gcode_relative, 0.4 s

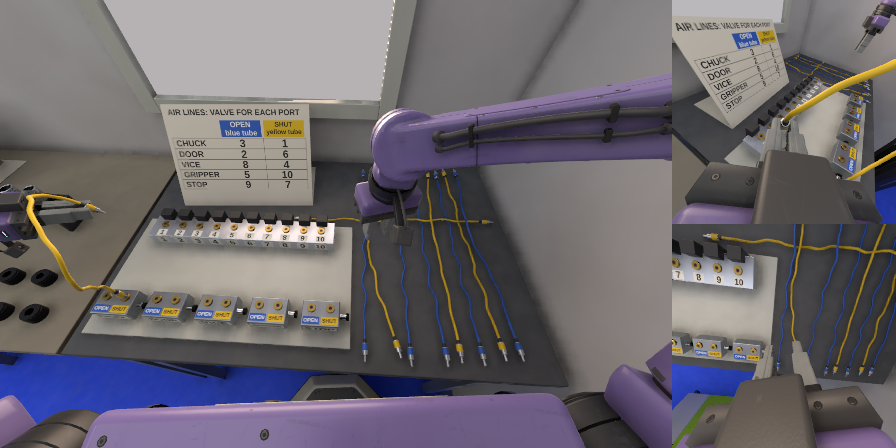R 403 -90 1091, 9 2 -100, 21 -98 0, 25. L 494 539 1065, 38 -87 -32, -92 -39 0, 11. Base. Camera 124 -2 1487, 60 -2 -80, -3 -100 0

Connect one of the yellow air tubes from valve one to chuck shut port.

T2 G91 G1 X31.4 Y-23.7 Z-34.1 A10.9 B4.6 C3.6 S0.0
